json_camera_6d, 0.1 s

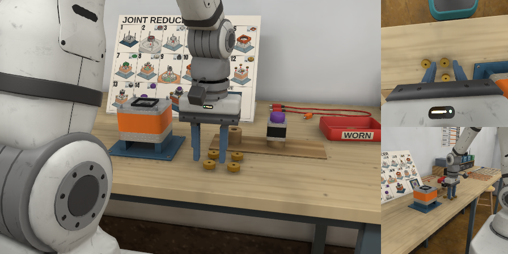R 38 55 718, 1 94 35, -97 -7 21, 40. Base. Camera 334, -1 -94 -35
{"arm": {"position": [0.038, 0.055, 0.718], "rotation": [-0.223, 0.341, -0.913, -0.975, -0.073, 0.211], "gripper": 0.040}, "base": [0.000, 0.000, 0.000]}

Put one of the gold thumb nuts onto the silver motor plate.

{"arm": {"position": [0.038, 0.064, 0.720], "rotation": [-0.223, 0.341, -0.913, -0.975, -0.072, 0.211], "gripper": 0.040}, "base": [0.000, 0.000, 0.000]}
